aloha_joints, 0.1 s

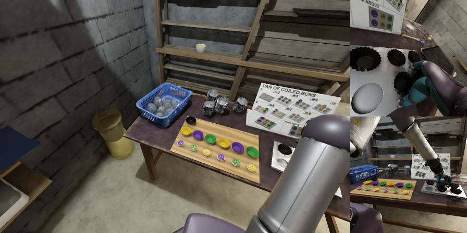R joints 16 49 -22 91 0 8 28, 555 -343 43, 0 0 -100, 58 -82 0, 91, tips 15 -6 124, 24 100 125, 6 99 125, -10 41 65, -22 40 58. Torso joints 705. Camera 19 182 744, 66 26 -70, 36 -93 0
[0.282, 0.855, -0.390, 1.594, 0.007, 0.142, 0.491, 0.95, 0.015, -0.006, 0.124, 0.024, 0.100, 0.125, 0.006, 0.099, 0.125, -0.010, 0.041, 0.065, -0.022, 0.040, 0.058, 0.705]

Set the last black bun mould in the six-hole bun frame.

[0.251, 0.771, -0.394, 1.619, -0.008, 0.195, 0.473, 0.95, 0.015, -0.007, 0.124, 0.024, 0.100, 0.125, 0.006, 0.100, 0.125, -0.010, 0.041, 0.065, -0.022, 0.039, 0.059, 0.705]
